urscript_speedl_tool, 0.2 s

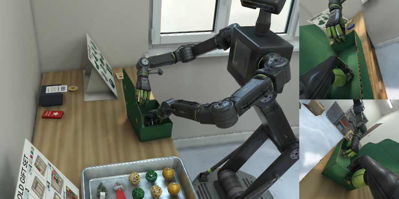R -10 926 1537, -15 93 -33, 22 -29 -93, 6, tips 14 37 125, 23 56 124, 3 59 125, -13 78 122, -27 60 110. L 48 975 1382, -4 100 5, 63 7 -77, 0, tips 15 -51 121, 22 -46 124, 7 -50 124, -13 -50 121, -28 -53 110. Base. Camera 1791, 1 51 86, 100 -2 0

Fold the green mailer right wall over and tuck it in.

speedl(in_tool([-0.009, 0.009, -0.020, -0.04, -0.08, -0.01]), a=5) # right
rq_move(255) # right
set_thumb([0.000, 0.000, 0.000]) # right
set_index([0.000, 0.000, 0.000]) # right
set_middle([0.000, 0.000, 0.000]) # right
set_ring([0.000, 0.000, 0.000]) # right
set_little([0.000, 0.000, 0.000]) # right
speedl(in_tool([0.000, -0.003, -0.010, 0.00, 0.00, 0.00]), a=5) # left
rq_move(255) # left
set_thumb([0.000, 0.000, 0.000]) # left
set_index([0.000, 0.000, 0.000]) # left
set_middle([0.000, 0.000, 0.000]) # left
set_ring([0.000, 0.000, 0.000]) # left
set_little([0.000, 0.000, 0.000]) # left
set_base([0.000, 0.000, 0.00])
